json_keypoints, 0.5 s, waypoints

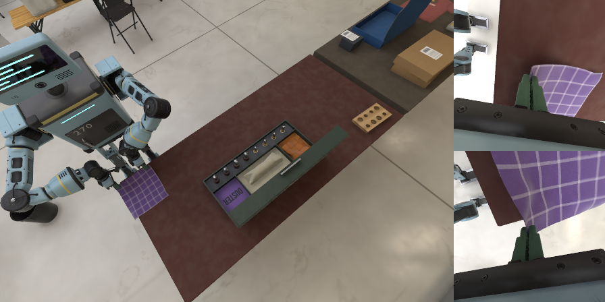R 338 -118 867, 18 0 -98, 98 0 18, 2. L 335 74 867, 18 0 -98, 98 0 18, 2. Base. Camera 1099 252 2036, -41 21 -89, 60 80 -9
{"right": {"points": [316.3, -117.6, 984.6, 326.9, -118.0, 864.6, 348.4, -117.9, 868.5]}, "left": {"points": [314.2, 74.0, 985.0, 346.0, 74.2, 868.8, 324.5, 74.1, 865.0]}, "base": [0.0, 0.0, 0.000]}

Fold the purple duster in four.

{"right": {"points": [285.5, -115.9, 973.5, 301.0, -115.5, 854.1, 320.6, -115.4, 858.3]}, "left": {"points": [285.7, 81.2, 974.8, 319.8, 81.2, 859.4, 300.0, 81.1, 855.3]}, "base": [0.1, 0.2, 0.000]}
